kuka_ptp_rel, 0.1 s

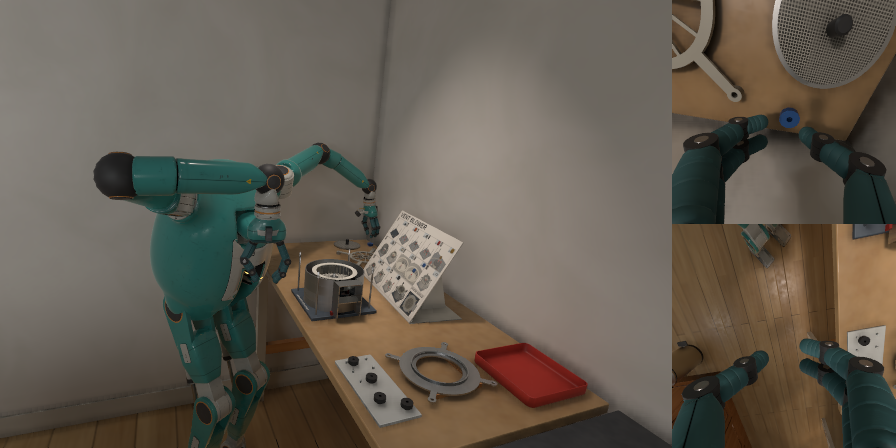R joints 108 85 -80 122 109 -87 15, 381 -253 226, 0 0 -100, 71 70 0, 31, tips 0 -24 145, 12 24 146, -12 23 146. L joints 85 119 -123 71 -52 49 103, 191 791 70, 7 14 -99, -87 50 1, 31, tips 0 24 145, 12 -24 146, -12 -24 146. Torso joints 468. Base. Camera 967 -1000 615, -46 85 -25, 87 49 8

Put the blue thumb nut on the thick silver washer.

R: GRIP(31.4)
L: PTP_REL {A1 -0.48, A2 -1.34, A3 -2.14, A4 -1.38, A5 3.77, A6 -1.35, A7 -2.18}
L: GRIP(33.9)
L: SET_thumb({thumb_x 0.0, thumb_y 3.8, thumb_z 1.6})
L: SET_index({index_x 0.0, index_y -2.7, index_z 1.0})
L: SET_middle({middle_x 0.0, middle_y -2.0, middle_z 1.0})
